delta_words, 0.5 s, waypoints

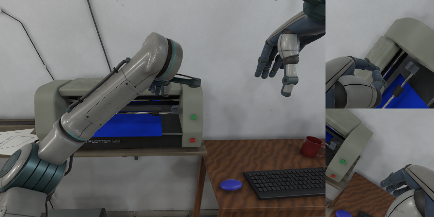R 233 100 340, 0 100 0, 11 0 99, 93, tips 15 -10 122, 21 103 119, 4 105 123, -13 105 119, -28 101 98. L -11 210 484, -16 95 28, -12 27 -96, 0, tips 33 -78 95, 29 -110 115, 5 -29 74, -8 -26 68, -19 -28 64. Camera 487, 0 44 90, 100 0 0

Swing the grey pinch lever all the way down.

R right 0 L right 41 down 64 away 64 tipaway 5 tipleft 3t500500500i500500500m500500500r500500501l501500500
